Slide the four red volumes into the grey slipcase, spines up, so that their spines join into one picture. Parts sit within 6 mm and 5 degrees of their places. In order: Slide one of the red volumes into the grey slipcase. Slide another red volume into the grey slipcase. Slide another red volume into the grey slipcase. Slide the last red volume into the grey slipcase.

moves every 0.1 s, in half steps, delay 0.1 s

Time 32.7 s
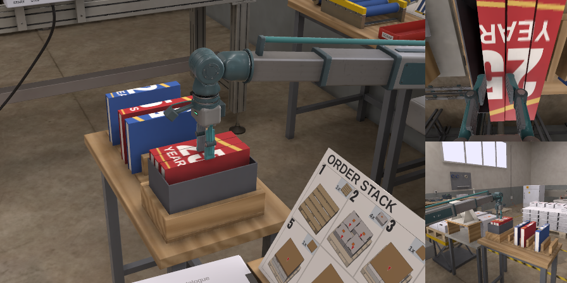C530 R495685562499600500456499590036e519632570

R474444554
R460458585
R449476608
R442490622
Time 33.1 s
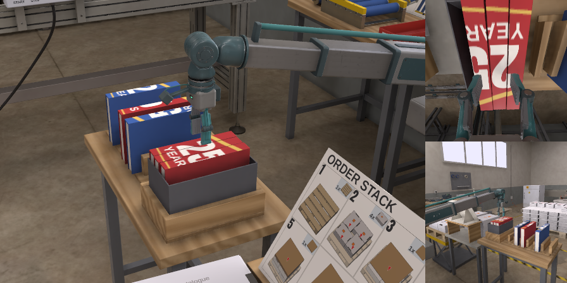C530 R491678570499600500456499590048e516626575

R437498627
R436500631
R436500631
R438500632
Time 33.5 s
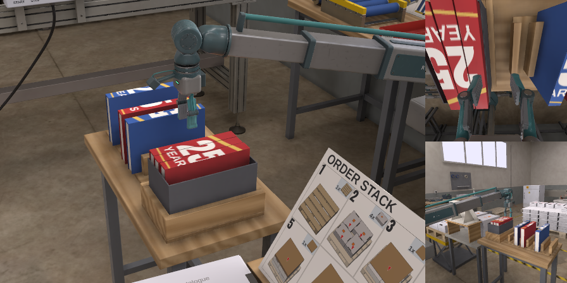C530 R482677589500600500456500590048e508625592

R438500632500500500500
R438502632
R436502631
R436502631
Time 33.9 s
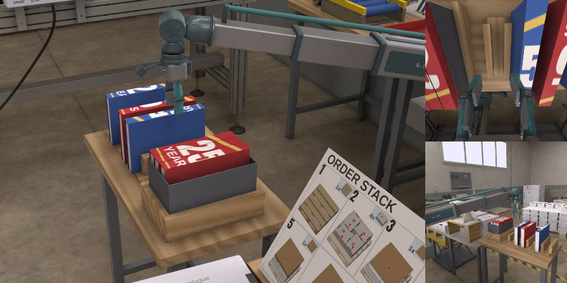C530 R472677610500600500456500590048e498624609

R438502630
R443510618
R453520602
R465532572
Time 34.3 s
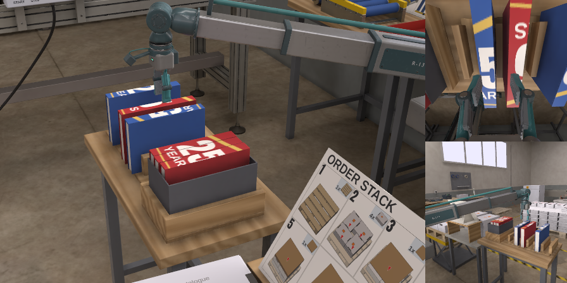C530 R463678629500600500456500590048e488625627

R480536543
R491530521
hold
hold
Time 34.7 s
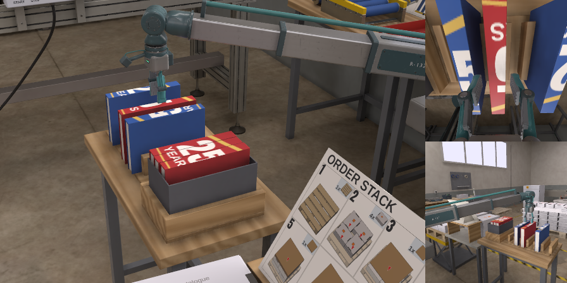C530 R459683636500600500456500590048e484630635

hold
hold
hold
R500514498
R500528498
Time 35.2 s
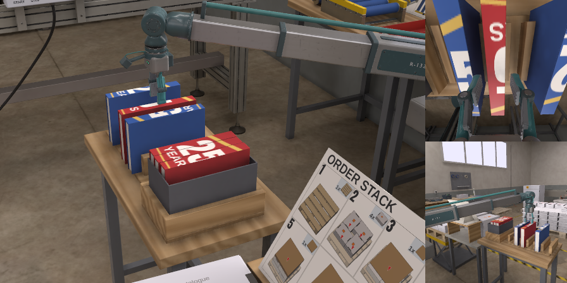C530 R459684636500600500456500590048e484630635

R500540500
R498540500
R500530500
hold
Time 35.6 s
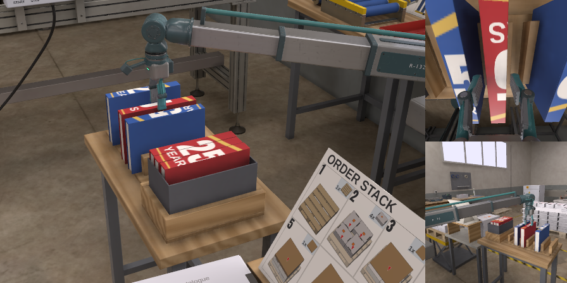C530 R459689636500600500456500590048e484634635

hold
R500502500500500500460
R500502500500500500460
R500502500500500500460
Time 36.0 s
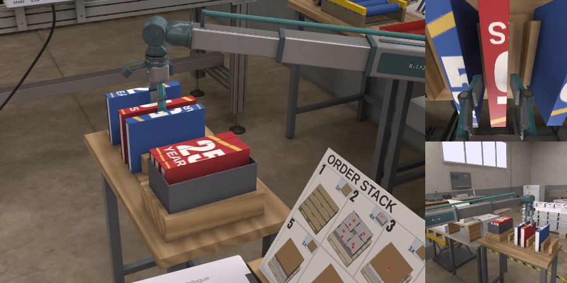C530 R459691636500600500456500590040e484636635

R500500500500500500460
hold
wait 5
R500482500
R500458500
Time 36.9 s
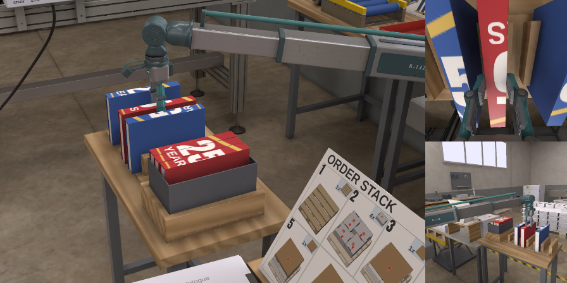C530 R459691636500600500456500590034e484636635

R500422500
R500388500500500500500
R500358500
R500348500
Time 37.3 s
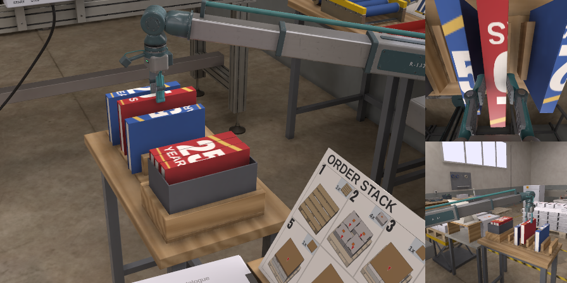C530 R459680636500600500456500590034e484629635

R502340500
R504340499
R508344490
R513352476
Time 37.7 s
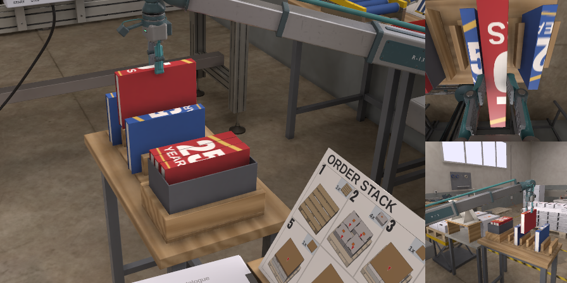C530 R459657636500600500456500590034e483609635

R531374445500500502500
R545402416499500504500
R559438390497500505500
R569466376
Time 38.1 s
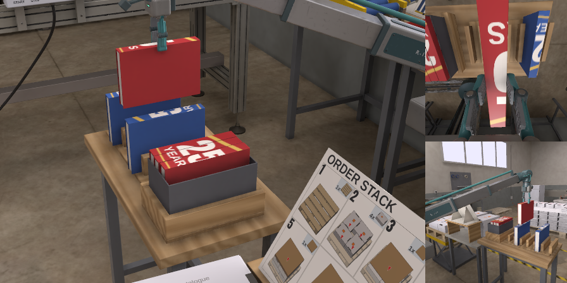C530 R463639628499600500456500590034e487591629

R572484371497500503500
R572490369497500503500
R573494367497500505500
R573494367497500505500
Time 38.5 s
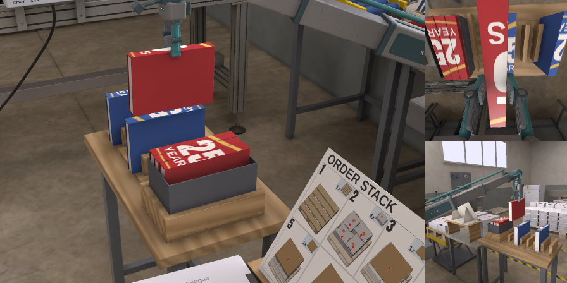C530 R474637608497600498456500590034e498588613

R575496367497500505500
R575494367
R575494367497500503500
R573494367497500505500
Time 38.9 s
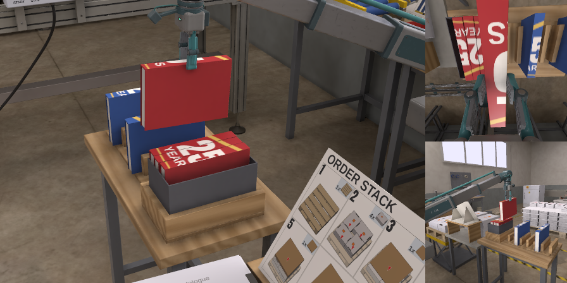C530 R485637587494600497456500590034e510589596

R573494367
R572494369497500505500
R569498376
R561502391497498503500
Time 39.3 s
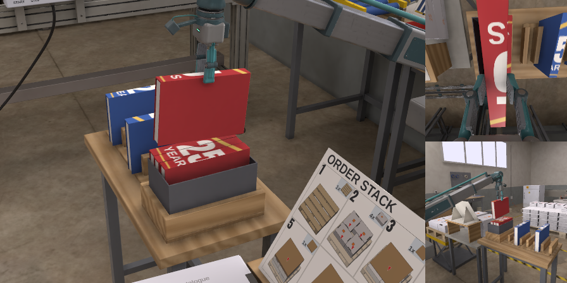C530 R496637567492600496456500590034e522590578

R544514422
R529524451
R515520479500500502500
R506510491
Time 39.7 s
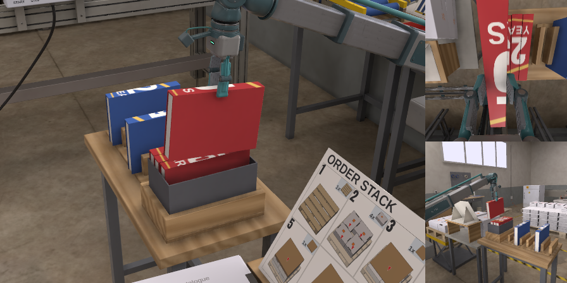C530 R503641554491599495456500590034e530593566

hold
hold
R502494500
hold
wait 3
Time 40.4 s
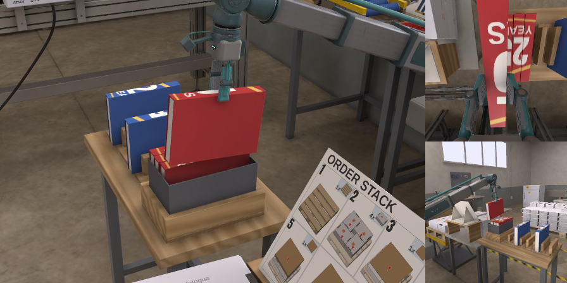C530 R503642554491599495456500590034e531594565

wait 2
R501510504
R500526508
R497534514
R494534517
R495530515
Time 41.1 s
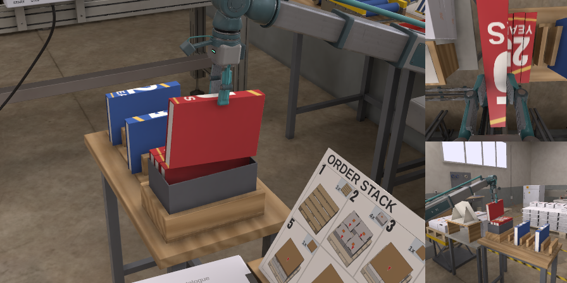C530 R503646555491599495456500590034e531597566

R497530512500500500500
R498532508502500498500
R499532504503500497500
R498522502505500497500
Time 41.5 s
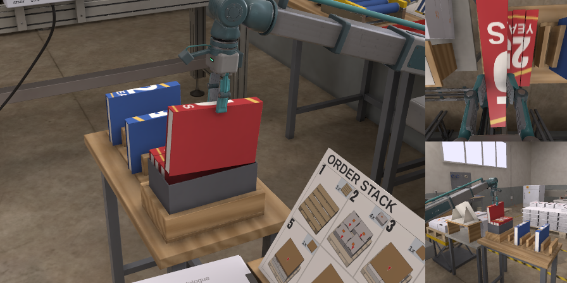C530 R503651557491599495456501590034e530602568

hold
hold
hold
R496508499503500497500
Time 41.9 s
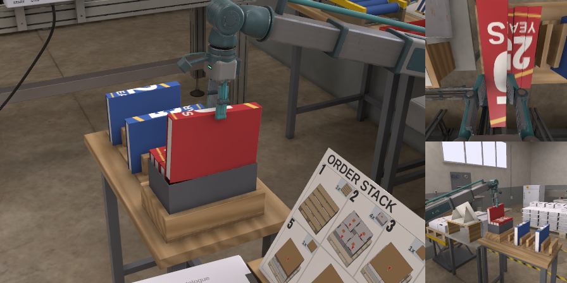C530 R502655556493600496456501590034e529605567

R491526496506500493500
R486550491507500489500
R486570489507500489500
R490588492
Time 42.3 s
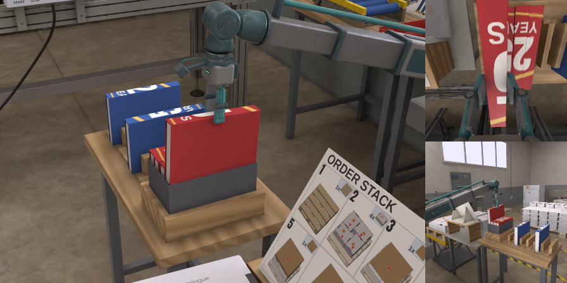C530 R501659556495600497456500590034e526608566

R495598493
R499596496
R501588496500500498500
R500570498
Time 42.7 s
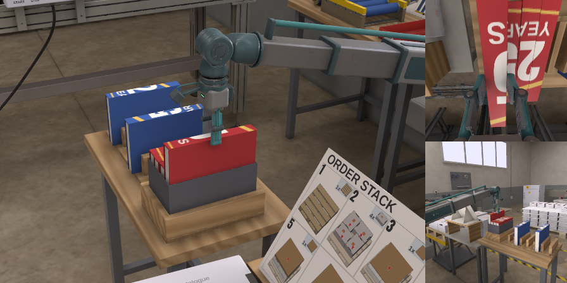C530 R499674555498600500456500590034e524622564

R500562498500500498509
R502544498
R502530500
hold
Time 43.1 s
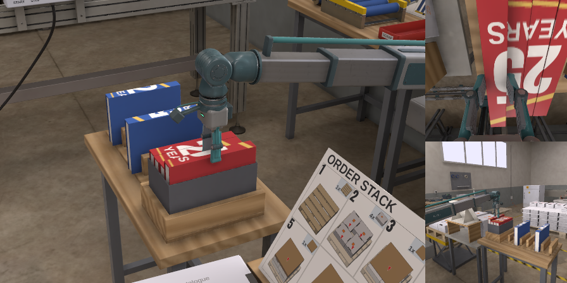C530 R499685554499600500456500590034e523632563

hold
R500504500
hold
hold
